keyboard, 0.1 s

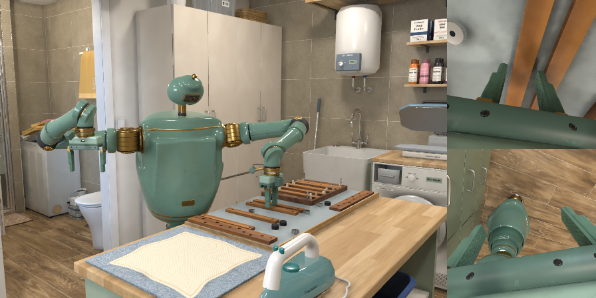R -507 285 1479, 0 100 0, -99 0 14, 110. L 194 459 1611, 0 100 0, 63 0 77, 41. Base. Camera 497, 0 14 99, 100 0 0

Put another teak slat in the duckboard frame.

L> f1 x5
